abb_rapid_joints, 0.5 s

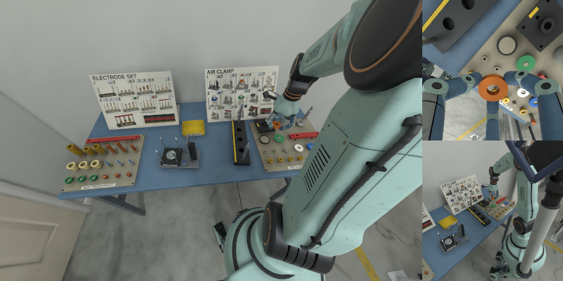R joints 40 7 114 5 53 53, 306 -254 1054, -1 -1 -100, -10 -100 1, 34, tips 0 -24 146, 22 13 147, -22 13 146. Torso joints 280. Base. Head -24 54. Camera 39 180 1520, 53 -24 -81, -41 -91 0
MoveAbsJ [39.6,6.7,114.4,5.4,53.4,53.1], vmax, fine, tool0;
g_MoveTo 34.2;
Set_thumb [0.0,-24.3,146.1];
Set_index [22.1,12.6,146.5];
Set_middle [-22.1,13.0,146.2];
Set_torso [280.0];
Set_base [0.0,0.0,0.0];
Set_head [-24.0,54.3];

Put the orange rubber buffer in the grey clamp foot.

MoveAbsJ [23.2,4.0,113.3,3.5,56.0,61.8], vmax, fine, tool0;
g_MoveTo 19.3;
Set_thumb [0.0,-13.3,141.8];
Set_index [7.7,5.0,140.2];
Set_middle [-8.0,5.3,140.0];
